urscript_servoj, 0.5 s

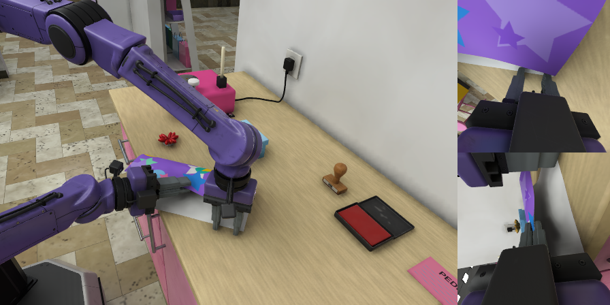R joints 54 8 86 79 -45 36 -11, 542 196 45, 69 70 -20, -1 -26 -97, 5. L joints 95 -11 -7 33 31 -72 118, 663 147 13, 0 -4 -100, 100 5 0, 34. Torso joints 791. Camera 759 -252 517, -20 77 -60, 95 30 7
servoj([0.9468, 0.1360, 1.4939, 1.3854, -0.7807, 0.6367, -0.1858]) # right
rq_move(240) # right
servoj([1.6611, -0.1939, -0.1138, 0.5837, 0.5390, -1.2628, 2.0613]) # left
rq_move(164) # left
set_torso([0.791])

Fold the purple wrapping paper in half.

servoj([0.9353, 0.2028, 1.5015, 1.4139, -0.8249, 0.5852, -0.1288]) # right
rq_move(254) # right
servoj([1.6865, -0.2201, -0.1003, 0.6377, 0.5229, -1.2309, 1.9765]) # left
rq_move(163) # left
